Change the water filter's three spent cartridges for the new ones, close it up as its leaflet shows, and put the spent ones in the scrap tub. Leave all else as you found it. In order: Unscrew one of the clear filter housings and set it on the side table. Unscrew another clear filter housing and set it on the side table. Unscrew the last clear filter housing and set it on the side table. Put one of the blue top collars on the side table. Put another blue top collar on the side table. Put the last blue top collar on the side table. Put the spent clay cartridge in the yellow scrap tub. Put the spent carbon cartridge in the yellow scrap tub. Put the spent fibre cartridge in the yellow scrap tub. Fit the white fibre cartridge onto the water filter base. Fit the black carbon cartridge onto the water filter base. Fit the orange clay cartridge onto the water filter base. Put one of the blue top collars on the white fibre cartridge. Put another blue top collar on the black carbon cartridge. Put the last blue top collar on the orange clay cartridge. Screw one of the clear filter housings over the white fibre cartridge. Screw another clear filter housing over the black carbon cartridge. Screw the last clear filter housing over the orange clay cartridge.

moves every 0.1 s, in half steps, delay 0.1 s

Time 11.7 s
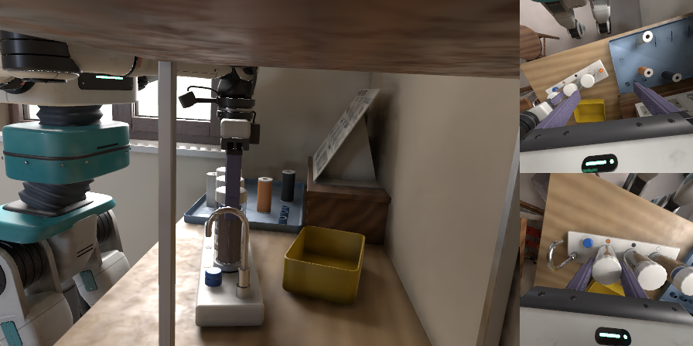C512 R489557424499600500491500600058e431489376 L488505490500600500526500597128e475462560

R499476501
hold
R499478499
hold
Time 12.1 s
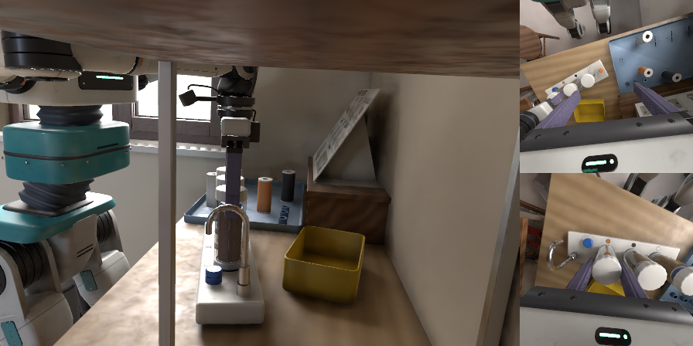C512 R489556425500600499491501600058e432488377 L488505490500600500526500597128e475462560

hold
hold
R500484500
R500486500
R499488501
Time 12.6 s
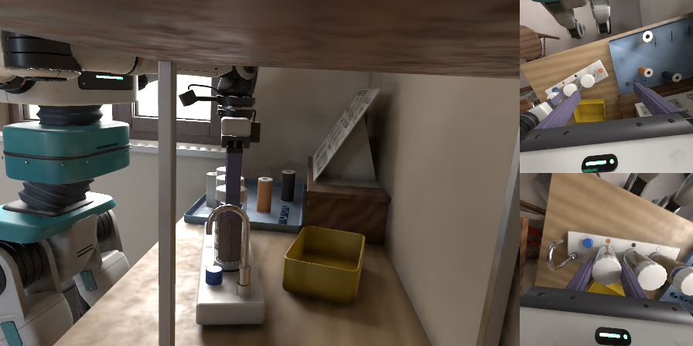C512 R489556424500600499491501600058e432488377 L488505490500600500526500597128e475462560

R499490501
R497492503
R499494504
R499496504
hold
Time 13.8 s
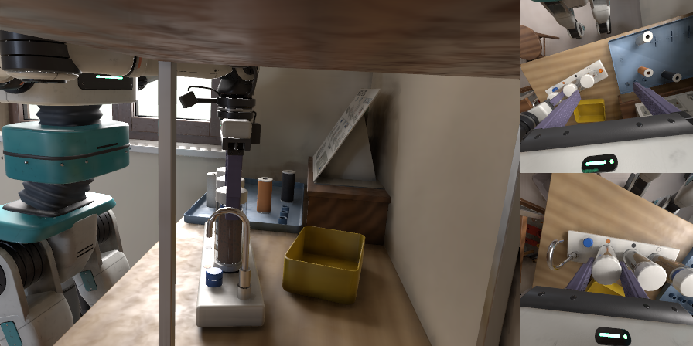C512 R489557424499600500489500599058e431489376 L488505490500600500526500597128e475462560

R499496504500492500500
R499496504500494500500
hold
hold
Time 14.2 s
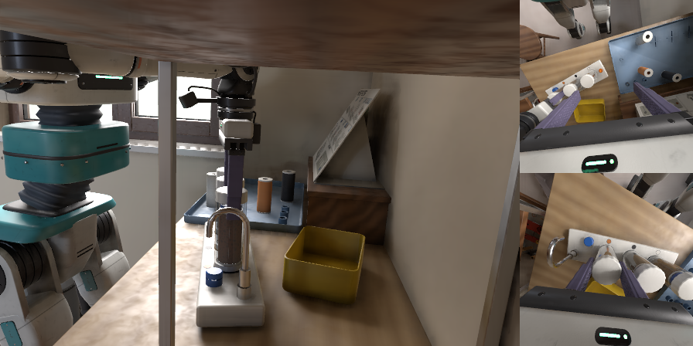C512 R489557424499600500484500599058e431489376 L488505490500600500526500597128e475462560

R499496504500494500500
R499496504500488500500
R499494504500484500500
R499494504500480500500
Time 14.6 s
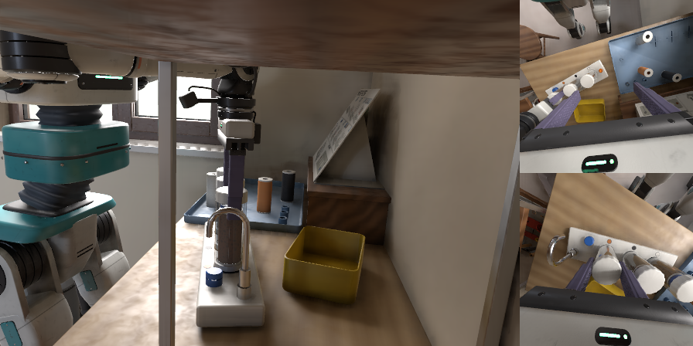C512 R489557424499600500479500598058e431489376 L488505490500600500526500597128e475462560

R499494504500476500500
R499494504500474500500
R499494504500476500500
R499492501500476500500
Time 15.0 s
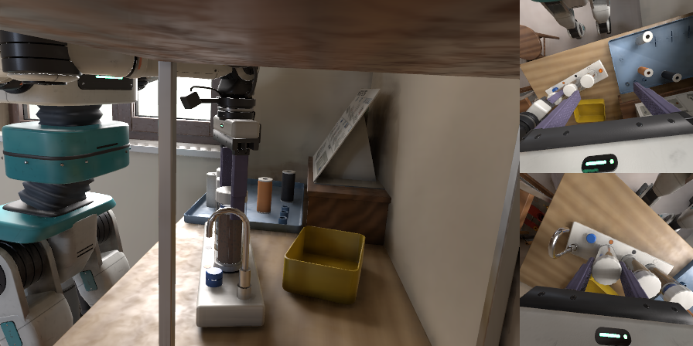C512 R489557424500600500463500593058e431490376 L488505490500600500526500597128e475462560

R499492501500476500500
R500492503500476500500
R501492501500482500500
R501492501500488500500e501490501
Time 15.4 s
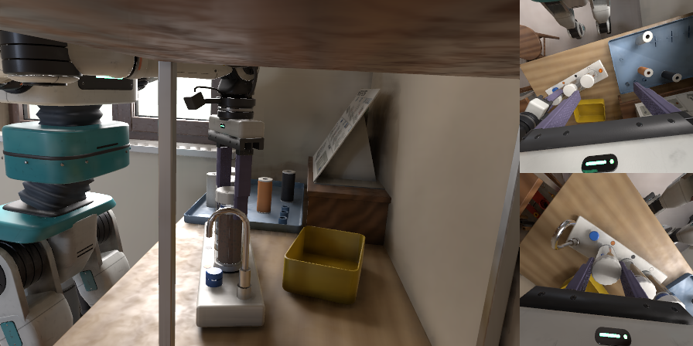C512 R489557424500600500448500585058e431490376 L488505490500600500526500597128e475462560

hold
R501492501500498500500
hold
hold
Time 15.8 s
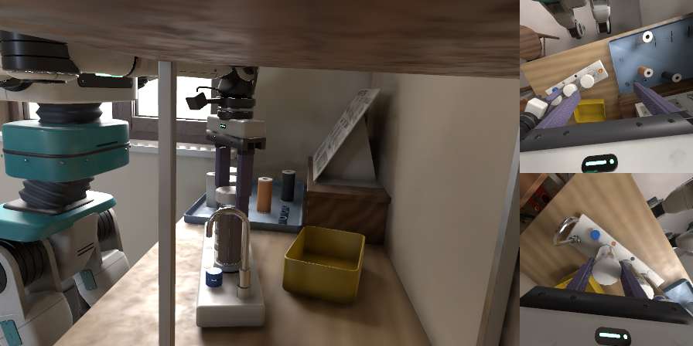C512 R489557424500600500443500582058e431489376 L488505490500600500526500597128e475461560

R500492500500492500500
R500492500500484500500
R500492500500478500500
R500490500500472500500
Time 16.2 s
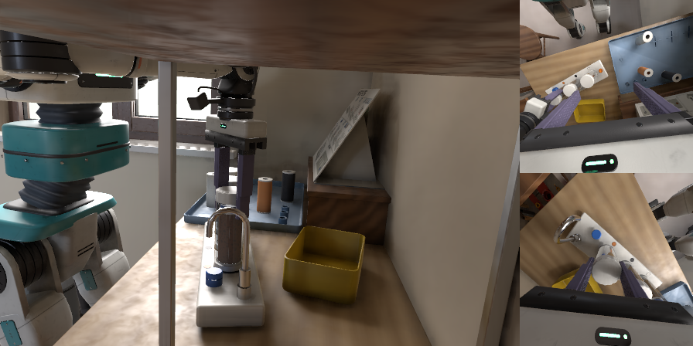C512 R489557424500600500439500580058e431489376 L488505490500600500526500597128e475461560

R500490500500468500500
R500490500500466500500
R500490500500466500500
R500490500500466500500
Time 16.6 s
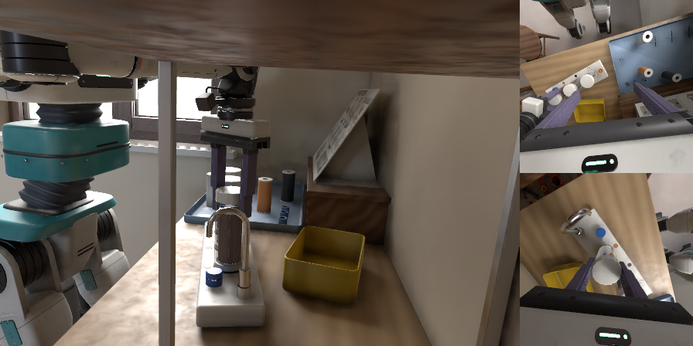C512 R489557424500600500422500562058e431490376 L488505490500600500526500597128e475461560

R500490500500466500500
R500490500500466500500
R500490500500468500500
R500490500500468500500e501490501
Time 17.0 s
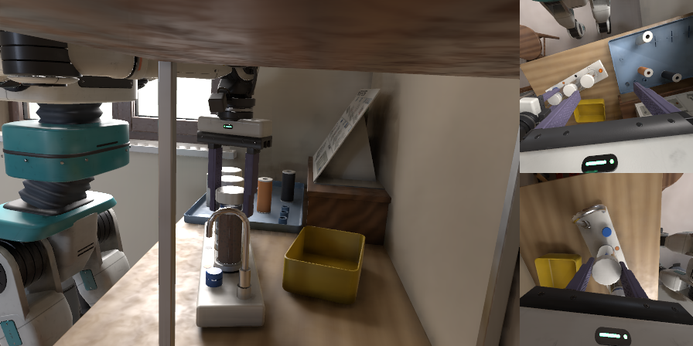C512 R489556424500600500408500540058e431490376 L488505490500600500526500597128e475461560

R500490500500466500500
R500490500500466500500
R500490500500468500500
R500490500500468500500
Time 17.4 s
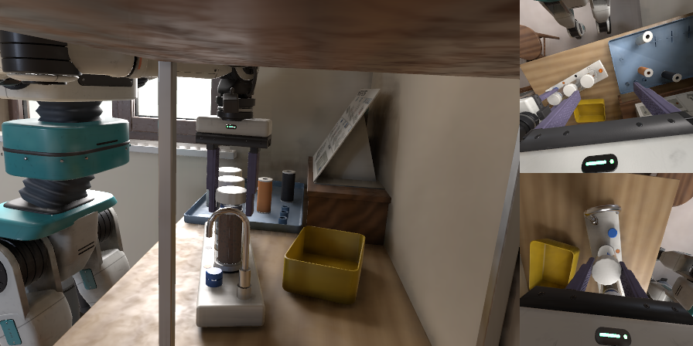C512 R489556424500600500401500516058e431490376 L488505490500600500526500597128e475461561

R500490500500466500500
R500490500500468500500
R500490500500474500500
R500490500500482500500
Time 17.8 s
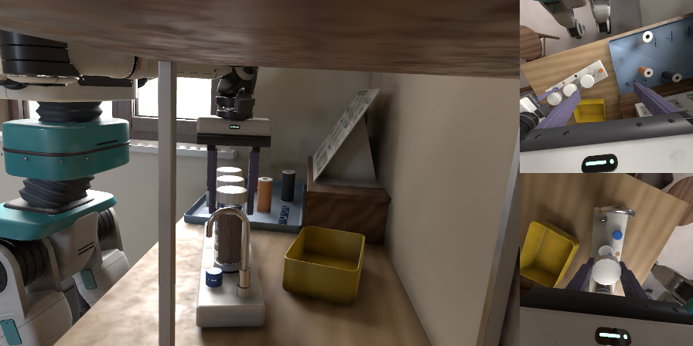C512 R489556424500600500400500491058e431490376 L488505490500600500526500597128e475461561

hold
R500492500500498500500
hold
hold
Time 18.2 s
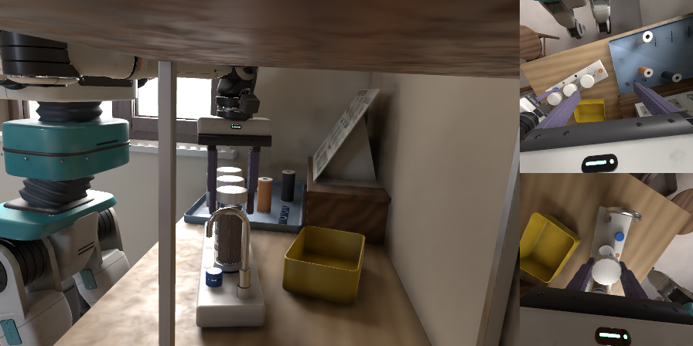C512 R489556424500600500402500483058e431490376 L488505490500600500526500597128e475461561

L496504499500502497480
L490512496497502494461
L486524492494504489500e493504516
L480534489493508484460
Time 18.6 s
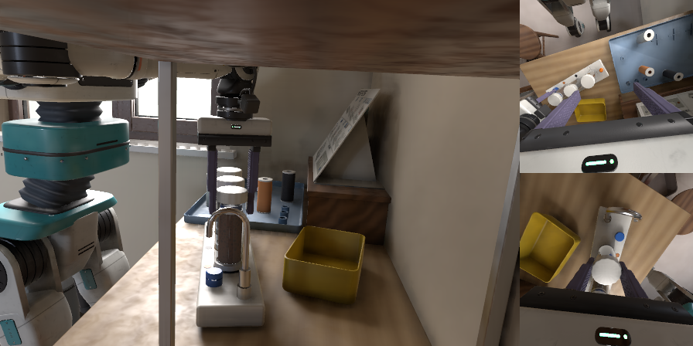C512 R489556424500600500402500483058e431490376 L487507489503600498527501596117e475461561

L472544480491512480462
L467552476490512476461
L466560475490512473500
L466560475489512472481
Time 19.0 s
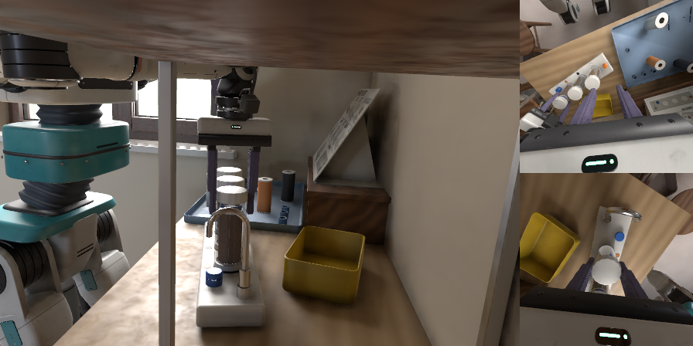C512 R489556424500600500402500483058e431491376 L481517485520598491535501594049e475463565

L466560475487514473500
L465558473487514473480e506508486
L467558473489514475500
L472562472489512475490
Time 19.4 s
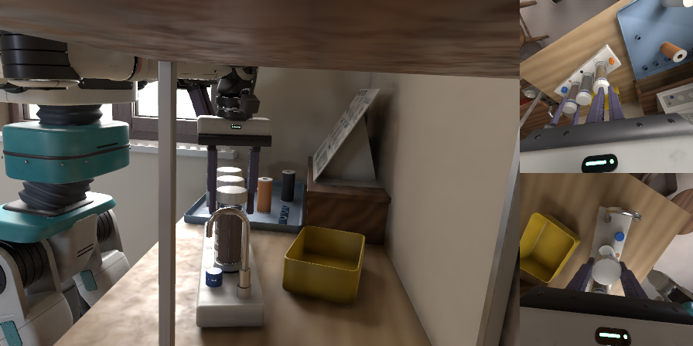C512 R489556424500600500402500483058e431491376 L473531479539590480544501590010e476466563

L481570465489508477500
L493574456489506477500
L503576452489504480500
L510574450490502482500
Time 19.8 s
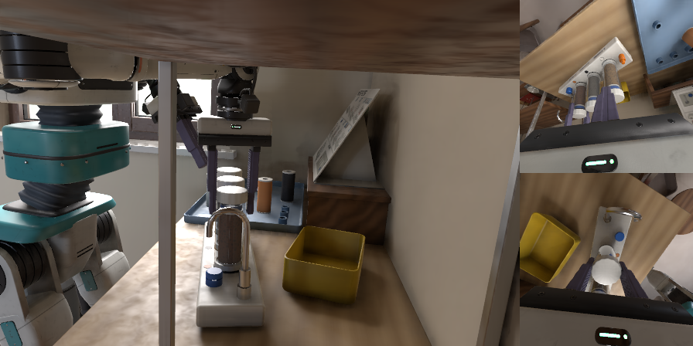C512 R489556424500600500401500483058e431491376 L470547471552580470550500587000e480472550

L515574453490500482500
L517576455489500483500
L518578462493500487500
L520574472494500492500
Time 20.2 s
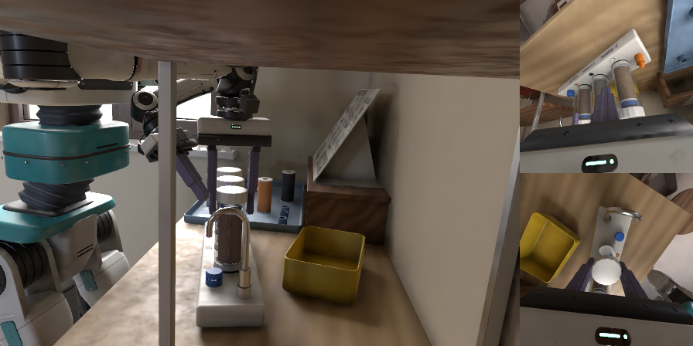C512 R489556424500600500401500483058e431491376 L473564460561571464550500587000e482485534

L518560482
L516546490500500497500
L511536494
L510528496
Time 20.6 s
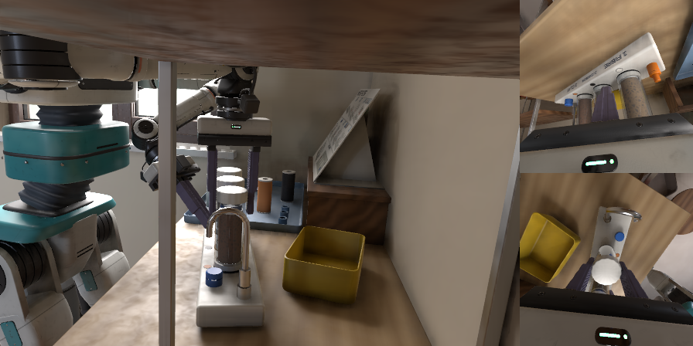C512 R489556424500600500401500483058e431491376 L477576456564568464550500587000e481495529

L508522497
L506516497
L501508499
L500502500
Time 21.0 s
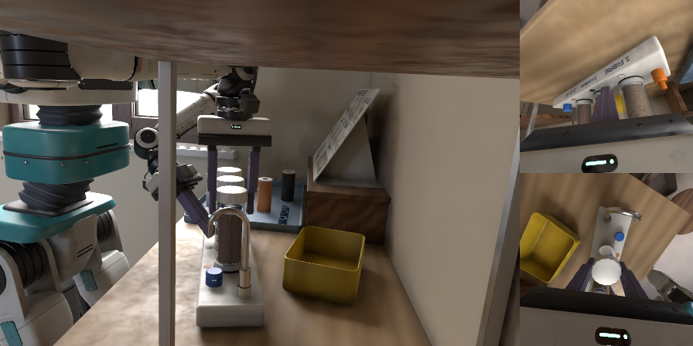C512 R489556424500600500401500483058e431491376 L478581455564568464550500587000e481498528

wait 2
L500502500
L500506500
L500510500
L500512500
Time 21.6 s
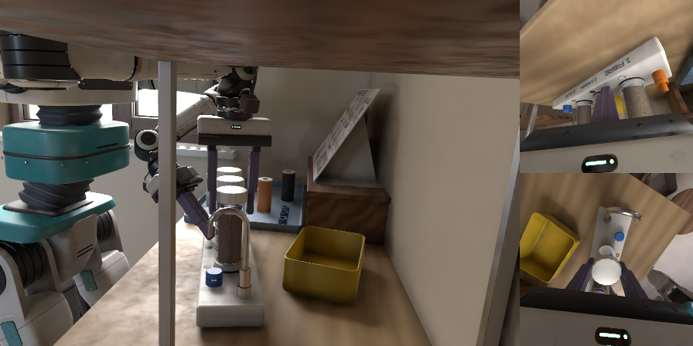C512 R489556424500600500401500483058e431491376 L478581455564568463550500587000e481499528

L500516503
L499520504
hold
hold
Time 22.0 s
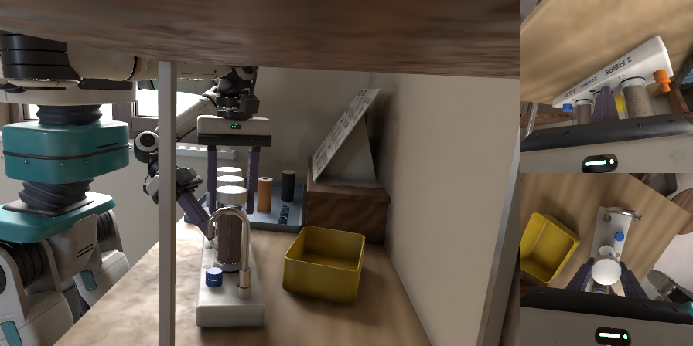C512 R489556424500600499401500483058e431491376 L479581455565566462550500587000e480499528

R500488500
R500486500 L497522506503500506500
R500482500
R500480500
R500476500
R500474500
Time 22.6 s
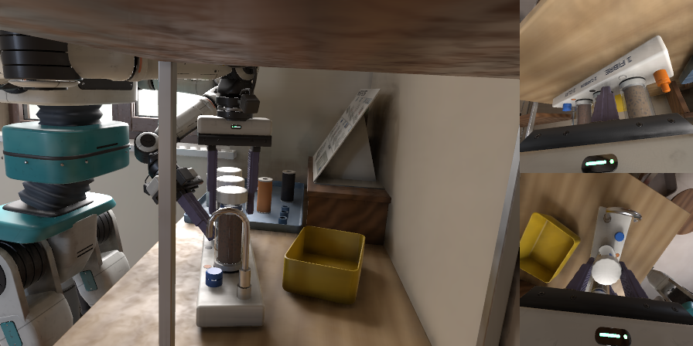C512 R489556424500600499401500483058e431491376 L479581455565566462550501587000e480499528

hold
hold
R500478500 L494522506
R500482500
R501488499
R501492499
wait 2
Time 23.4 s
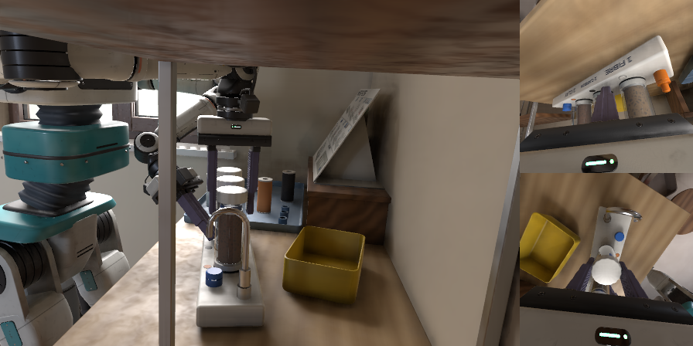C512 R489556424500600499401500483058e432491376 L479581455565566462550500587000e480499528

R501492499500492500500
R501492499500484500500
R501492499500476500500
R500492500500470500500
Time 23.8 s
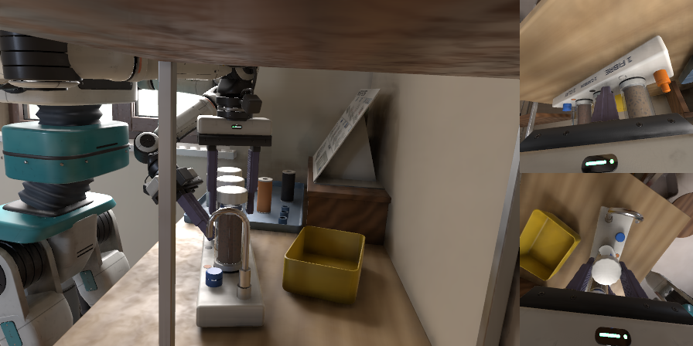C512 R489556424500600499403500477058e432492376 L479581455565566462550500587000e480500528

R500492500500466500500
R501492501500466500500
R501492501500466500500
R501492501500464500500e499492499
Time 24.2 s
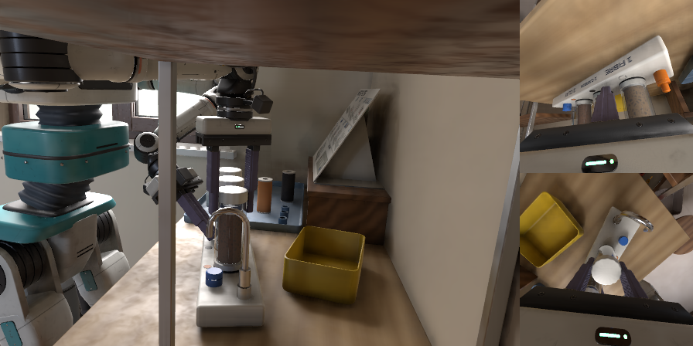C512 R489556424500600499411500455058e432492376 L479581455565566462550500587000e480500528

R501492501500464500500
R501492501500466500500
R501492501500466500500
R501492501500466500500
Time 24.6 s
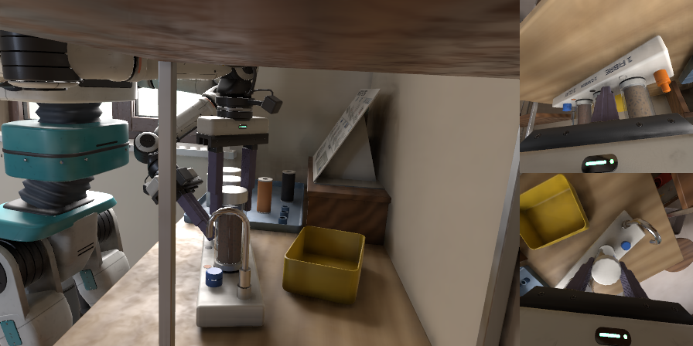C512 R489556424500600499426500433058e432492376 L479581455565566462550500587000e480499527

R501492501500466500500
R501492501500466500500
R501492501500466500500
R501492501500464500500
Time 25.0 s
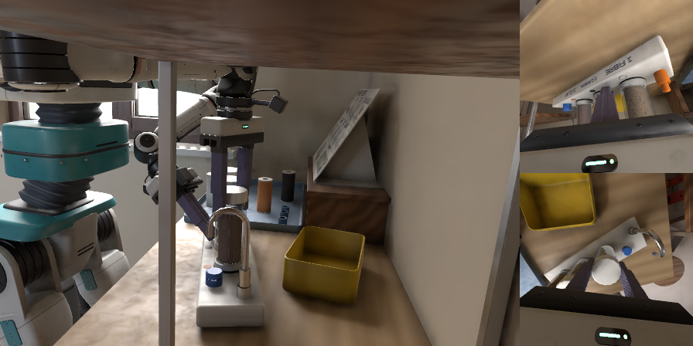C512 R489556424500600500446500416058e431492376 L479581455565566462550500587000e480499527

R501492501500464500500
R501494501500466500500e497490500
R501494501500466500500
R501494501500466500500
